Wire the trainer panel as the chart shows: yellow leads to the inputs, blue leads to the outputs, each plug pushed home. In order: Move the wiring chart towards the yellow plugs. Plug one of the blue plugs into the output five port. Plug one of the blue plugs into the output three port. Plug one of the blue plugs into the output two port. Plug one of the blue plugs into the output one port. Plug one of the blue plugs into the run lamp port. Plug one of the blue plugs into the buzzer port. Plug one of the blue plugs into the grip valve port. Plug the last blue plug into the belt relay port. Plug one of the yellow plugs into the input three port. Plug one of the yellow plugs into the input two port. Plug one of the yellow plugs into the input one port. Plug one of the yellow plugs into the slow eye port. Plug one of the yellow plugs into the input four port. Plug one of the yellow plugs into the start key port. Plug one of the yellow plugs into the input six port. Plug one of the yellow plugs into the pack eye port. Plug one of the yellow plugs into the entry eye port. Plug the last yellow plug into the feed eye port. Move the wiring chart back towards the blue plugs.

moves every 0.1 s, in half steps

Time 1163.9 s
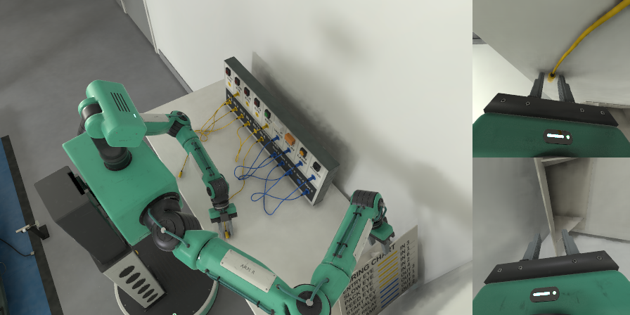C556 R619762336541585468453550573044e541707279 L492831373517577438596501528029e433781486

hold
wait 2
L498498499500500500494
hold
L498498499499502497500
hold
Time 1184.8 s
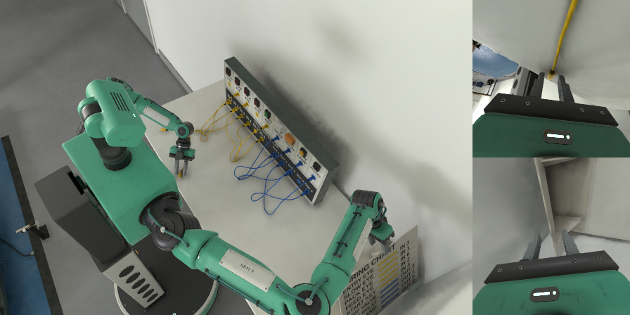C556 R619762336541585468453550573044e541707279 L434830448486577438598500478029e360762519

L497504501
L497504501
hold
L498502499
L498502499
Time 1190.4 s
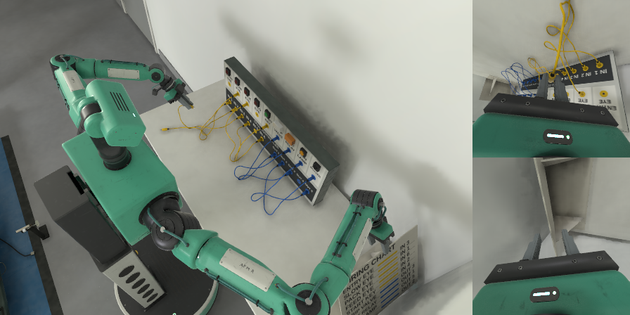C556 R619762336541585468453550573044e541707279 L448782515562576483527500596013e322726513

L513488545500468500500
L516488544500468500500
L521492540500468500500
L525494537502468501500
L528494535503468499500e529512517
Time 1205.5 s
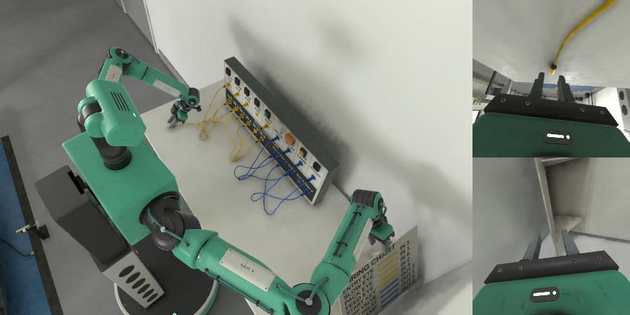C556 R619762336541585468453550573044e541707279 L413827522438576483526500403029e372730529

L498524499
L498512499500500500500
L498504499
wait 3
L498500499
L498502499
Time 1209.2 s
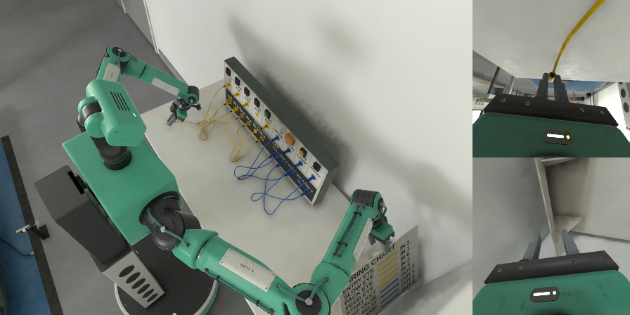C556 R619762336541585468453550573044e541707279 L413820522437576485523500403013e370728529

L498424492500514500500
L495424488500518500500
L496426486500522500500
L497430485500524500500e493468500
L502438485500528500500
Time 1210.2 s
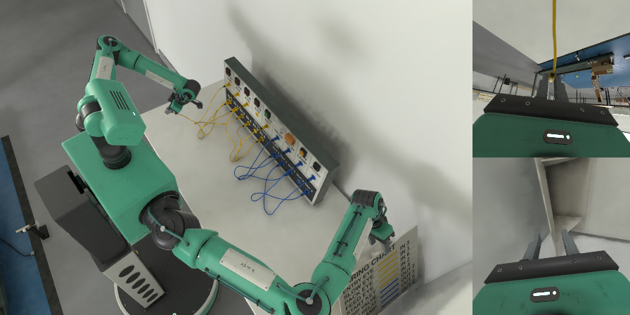C556 R619762336541585468453550573044e541706279 L418792515438577516476500403013e367715529

L521482484500532500500
L524482486500532500500
L524482486500532500500e532482500
L524480486500532500500
L523480483500532500500e533472498
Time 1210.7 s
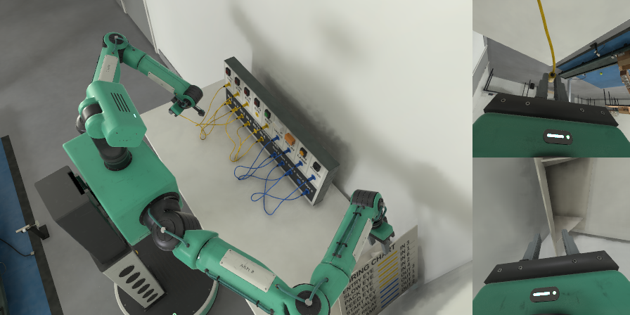C556 R619762336541585468453550573044e541708279 L424787511445577533448500414013e375712529

L525480484500534500500e539462497
L525482484500534500500
L525482484498532499500
L525482484498532499500
L527484485500532500500
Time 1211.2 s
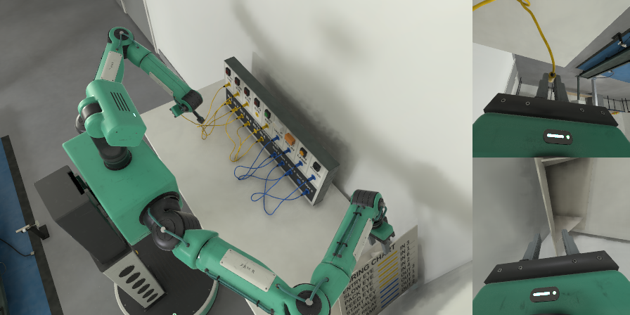C556 R619762336541585468453550573044e541707279 L432782507458577548425499434013e382705528

L531486483501532498500e534482494
L533488482500532500500
L538490483500534500500
L541494482500534500500
L541496482498532499500
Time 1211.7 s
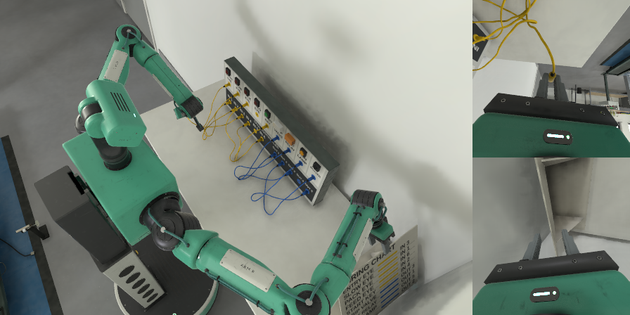C556 R619762336541585468453550573044e541707279 L442780503474577559408499460013e391702527

L541496482498532499500
L542494483501532498500
L543496481501534498500
L543496481500534500500
L542496480500532500500
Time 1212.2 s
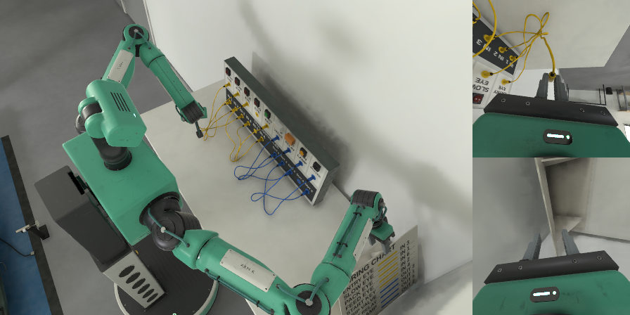C556 R619762336541585468453550573044e541707279 L454779498492577564401500489013e399700525

L542496480498532499500
L542498480498534499500
L542496480500534500500
L543496478500532500500
L544496479499532497500e515504497
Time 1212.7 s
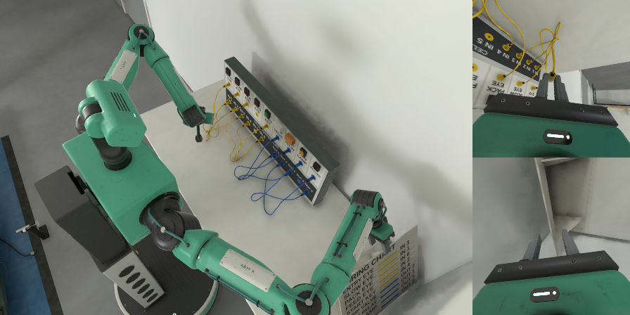C556 R619762336541585468453550573044e541707279 L466779492512577563402499519013e405698523

L545496482499534497500
L545498487500534500500
L546500492500532500500
L550500497500532500500
L551500499498534499500
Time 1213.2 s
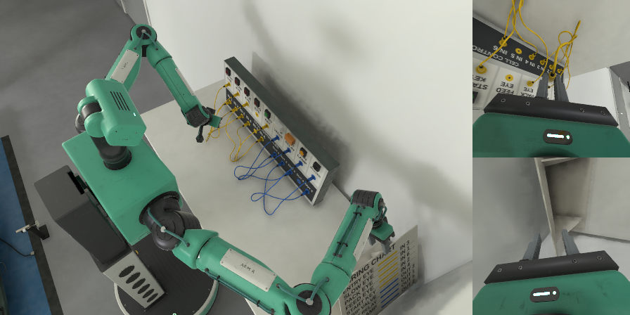C556 R619762336541585468453550573044e541706279 L480779490530577557412499547013e408698522

L550500501499534497500
L551500504499532497500
L551502504500532500500
L552502502500532500500
L550502501500532500500
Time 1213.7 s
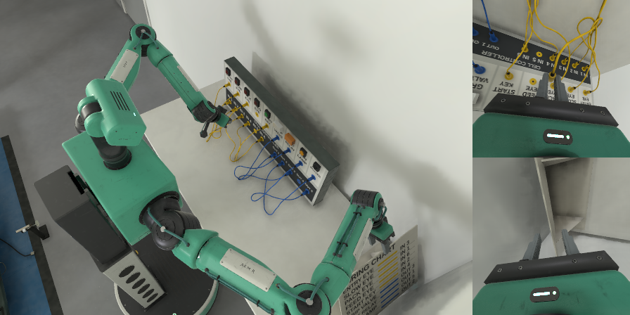C556 R619762336541585468453550573044e541706279 L494780490545577545430499571013e407698522

L549502503498532499500
L551508508499528497500
L549514515501520498500
L551518520500514500500
L551520525500508500500e528510491
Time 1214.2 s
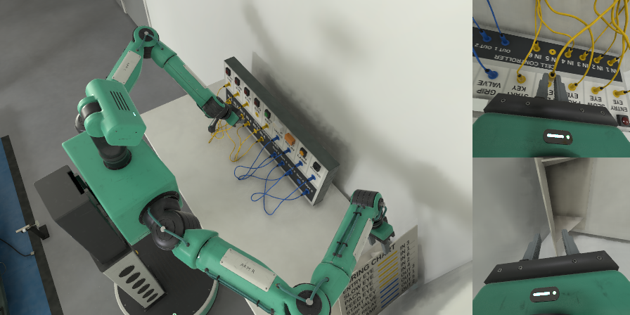C556 R619762336541585468453550573044e541706279 L507783493553577536445500583013e409700522

L543518525498504499500
L534514522
L523508516
L513502510
L504498505
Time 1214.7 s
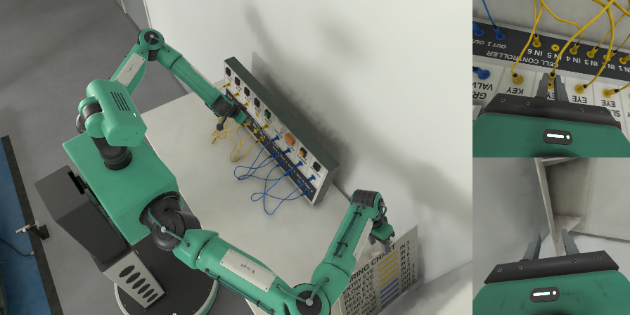C556 R619762336541585468453550573044e541707279 L516786498554577534446500584013e414702521

hold
hold
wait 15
L501498503
L505498507
L506498510
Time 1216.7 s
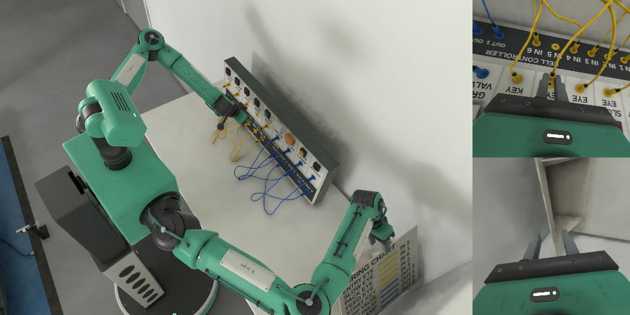C556 R619762336541585468453550573044e541707279 L517786499554577534446500584013e414702521

L504498509
L503498506
L506498506
L506498506
L506498506
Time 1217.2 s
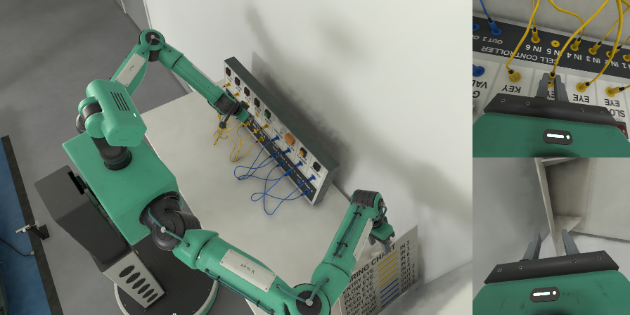C556 R619762336541585468453550573044e541707279 L519786501554577534446500584013e415702520

L504498505
L503496502
L502496501
L501498503
L501498503
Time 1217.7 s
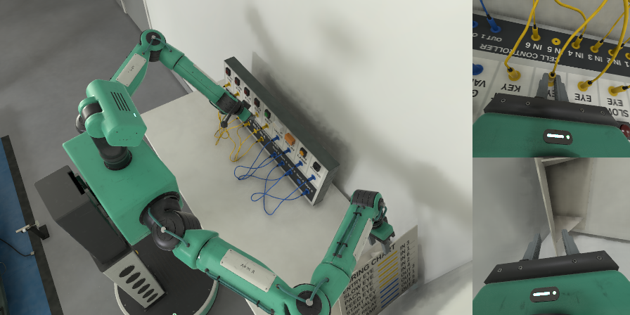C556 R619762336541585468453550573044e541707279 L521786502554577534446500584013e416702520

L501498503
L501498503
L501498503
L501498503
L501498503
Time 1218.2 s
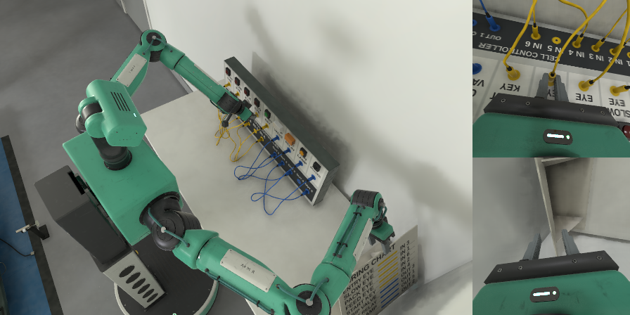C556 R619762336541585468453550573044e541707279 L522786503554577534446500584013e416702520

L502498504
L501498505
L501498505
L503498506
L505498507503500499500
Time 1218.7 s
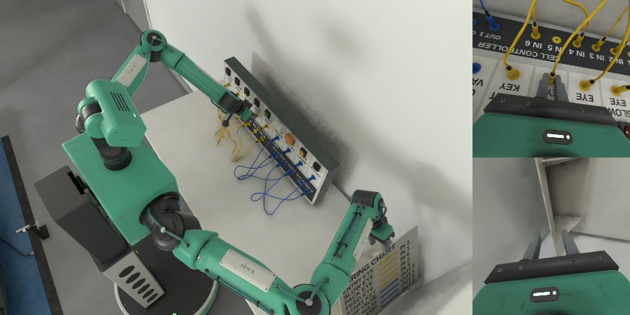C556 R619762336541585468453550573044e541707279 L522786503554577534446500584013e417702520

L505498507
L505498507
L507498508
L507498508
L508498509
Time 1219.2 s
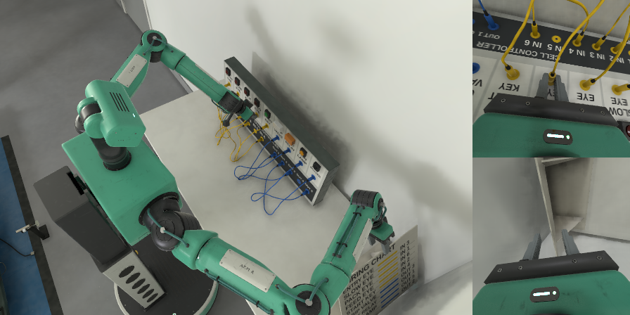C556 R619762336541585468453550573044e541707279 L523786503553578534446500584013e417702519

L508498509
L507498508
L507498508
L508498509
L510498510
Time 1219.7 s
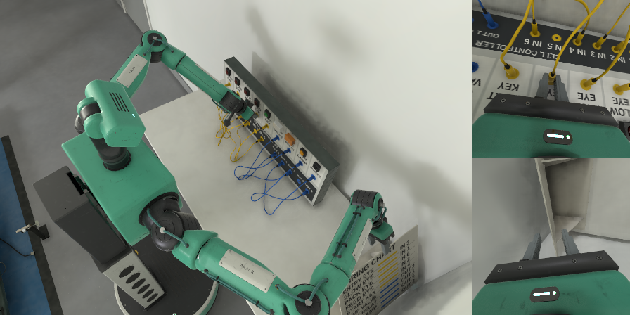C556 R619761336541585468453550573044e541707279 L523786504553578534446500584013e418703519

L512498511
L499500502500500500500
L499500502501500498500
hold
hold
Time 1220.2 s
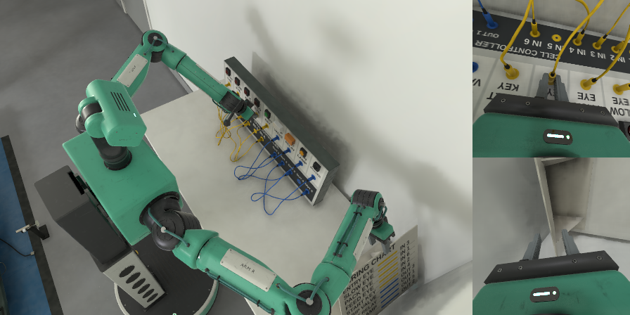C556 R619762336541585468453550573044e541707279 L523786504553578534446499584013e418702519

hold
hold
L497498501499500497500
L496498500
hold
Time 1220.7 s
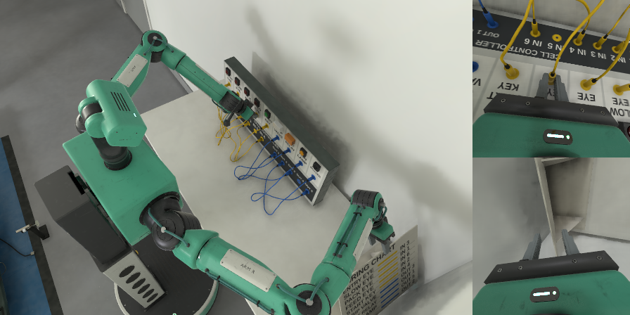C556 R619762336541585468453550573044e541707279 L523786504554577534446500584013e417703520

hold
hold
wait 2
L496498500500500500514
hold
hold
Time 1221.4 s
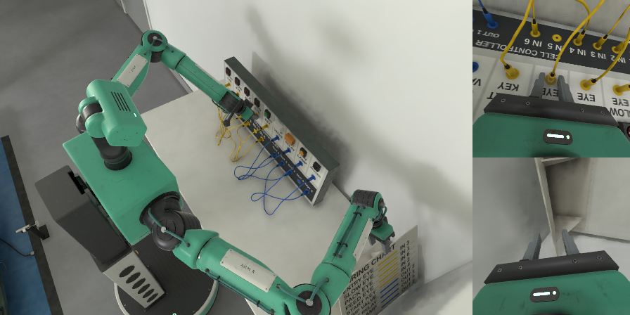C556 R619762336541585468453550573044e541707279 L523786504554577534446500584027e417703520

hold
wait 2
L494492499
L489484496
L480470491
L470460485
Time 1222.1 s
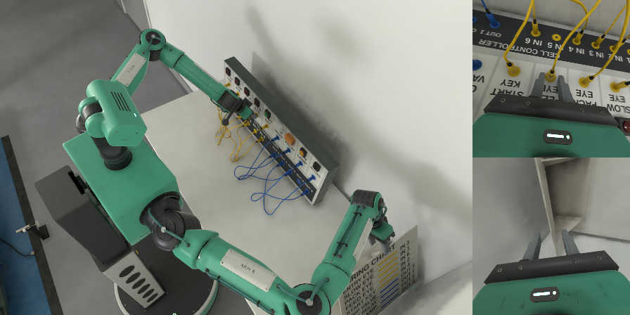C556 R619762336541585468453550573044e541707279 L521783503554577534446500584027e415701520

L460454477
L453452473
L446454469
L442462469500502500504
L442472473500508500500e457478507
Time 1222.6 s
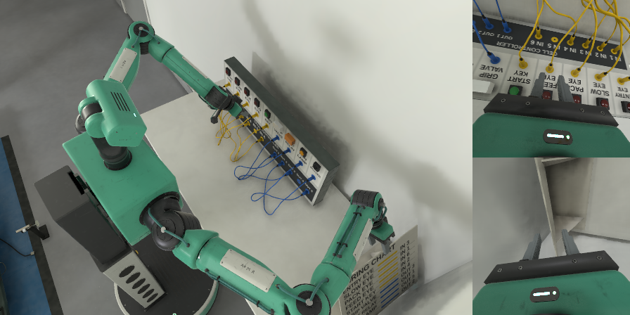C556 R619762336541585468453550573044e541707279 L509772495554577534447500585028e406694522

L441480482500512500508
L441490489500518500500
L441498494500524500506
L443506495500526500500
L443506495500528500507
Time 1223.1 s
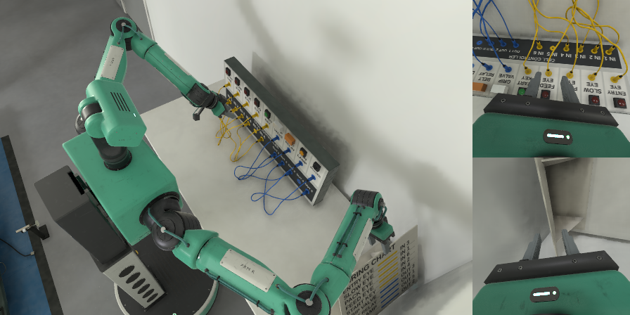C556 R619762336541585468453550573044e541707279 L496770492559577525460500592042e388693525

L443506495500528500500
L442506497500528500506
L442506497500526500500e418532506
L442504497500526500506e412544505
L441506498498528499500e413544498
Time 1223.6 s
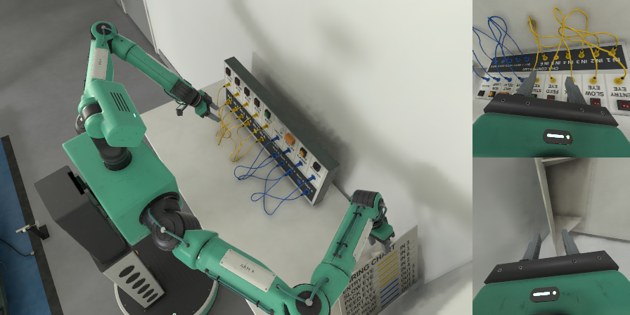C556 R619762336541585468453550573044e541707279 L480771491564577509487499599061e366700527

L444506498498528499504e416538493
L449504496500524500500
L456504496500520500500
L470500496500514500500
L480502498500508500500
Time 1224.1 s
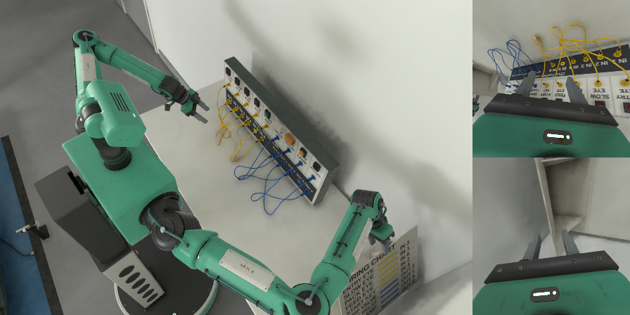C556 R619761336541585468453550573044e541707279 L468773490565576495507500600065e348706524

hold
L496500500500502500504
hold
L497498501500500500497
hold
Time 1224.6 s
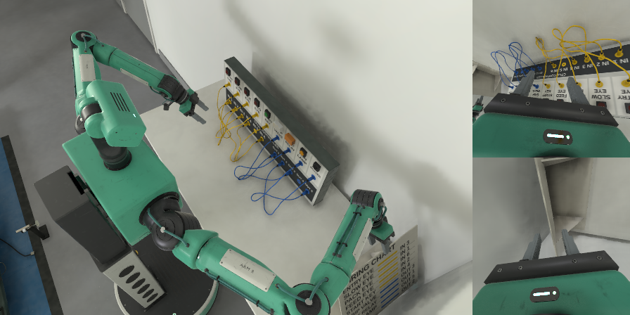C556 R619762336541585468453550573044e541707279 L467773490564576494509500600067e347706524

hold
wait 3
R499502497
R501508494500500500496
R505520487
R506530482500500500495
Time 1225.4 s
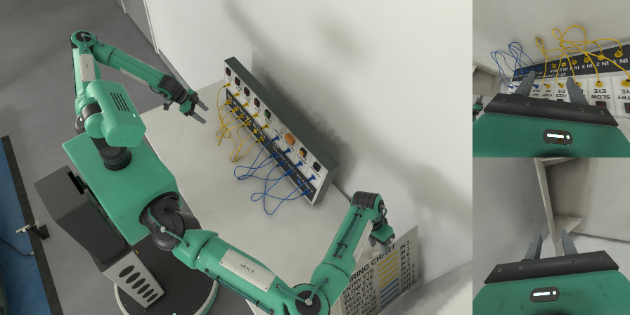C556 R620764335541585468453550573040e541708279 L467773491564576494509500600066e347706524

R509536480
R510538478501500498496
R510540478
R510540478500500500497
R511536481
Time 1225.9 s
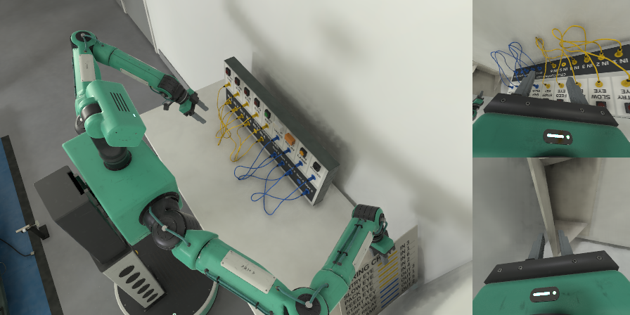C556 R623775330541585468453550573029e540711278 L467773490564576494509500600066e347706524

R509532484
R505524487
R502514492
R500504496
R498498499500500500503
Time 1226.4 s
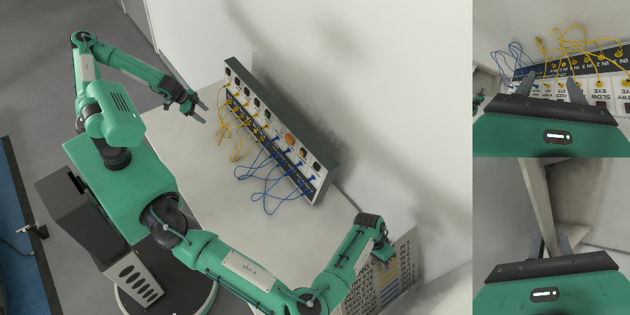C556 R625781327541585468453550573029e540713278 L467773490564576494509500600066e347706524

hold
R497496501501500498496
hold
hold
hold
hold
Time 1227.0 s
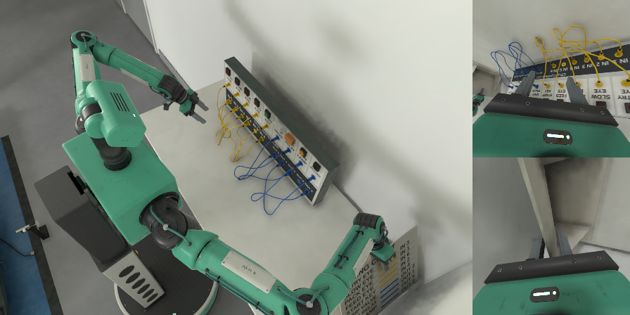C556 R625781327541585468453550573027e540713278 L467773490564576494509500600066e347706524

R497498501500500500473
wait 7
R498498499
hold
hold
R498494499
R497490498
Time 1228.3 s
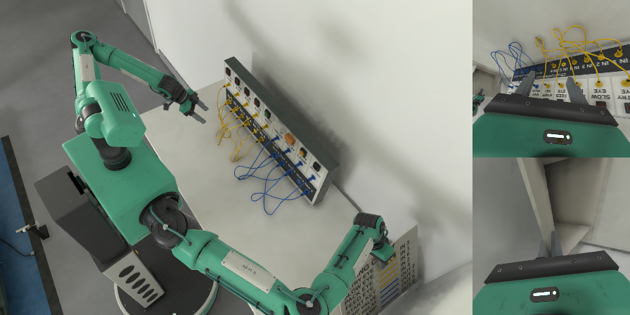C556 R625781327541585468453550573003e540713278 L467773490564576494509500600066e347706524

R494480499500502500500
R491472499
R483468502498506499500
R474468501498510499500
R464474502500514500500
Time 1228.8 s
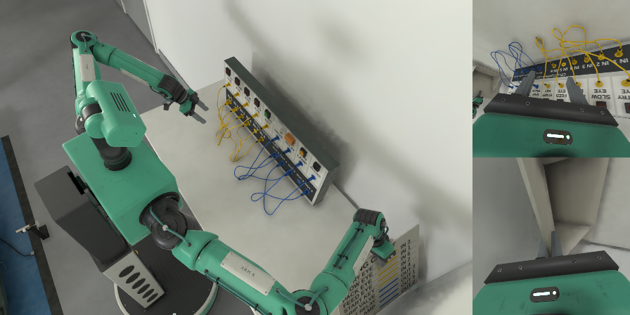C556 R622775327540585466456550575003e539712277 L467773490564576494509500600066e347706524

R455482502500518500500
R447488500498520499500
R444492500498522499500
R442496501500522500500
R442496501500522500500
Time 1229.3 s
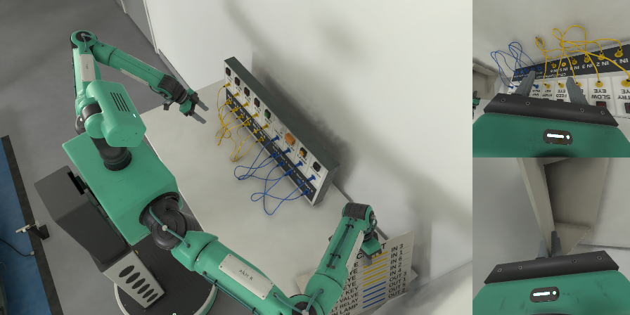C556 R609773327532585459471550582003e538713274 L467773490564576494509500600066e347706524

R443494499500522500500
R443494502500522500500
R442494504500522500500
R444494505498522499500
R443496506498524499500
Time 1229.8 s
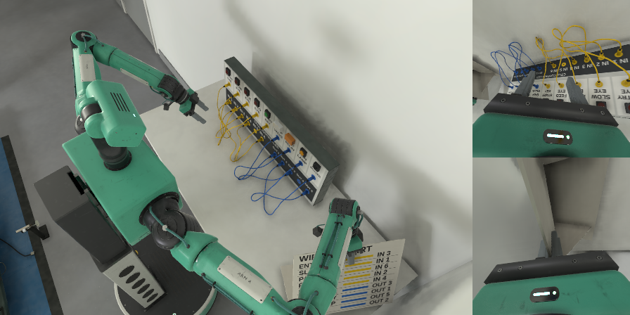C556 R595772328523585454489550586003e536714272 L467773490564576494509500600066e347706524

R444498509500524500500
R445498515500522500500
R446498517500522500500
R446498517500522500500e510488515
R448496518498522499500
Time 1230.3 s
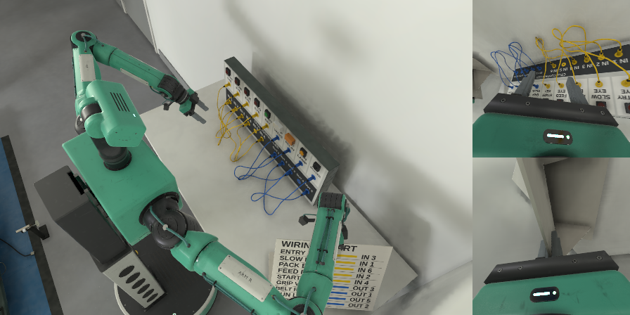C556 R581773331513586450508549587003e537713274 L467773490564576494509500600066e347706524

R447496520498522499500
R447498520499522502500
R447498520499522502500
R449498521500522500500
R449498521500522500500
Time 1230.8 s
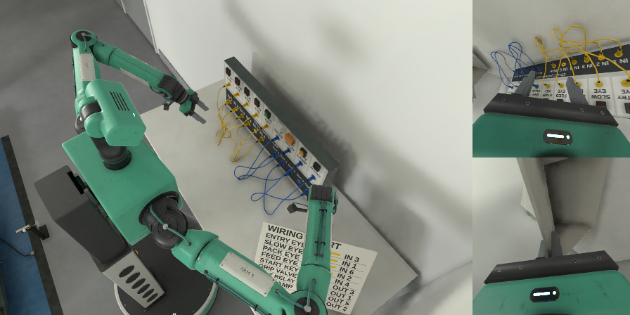C556 R567773337502585448525550583003e540712277 L467773490564576494509500600066e347706524

R447498520500522500500
R447498520500522500500
R446498522498522499500
R448498523498522499500
R449498524499522502500e511488520
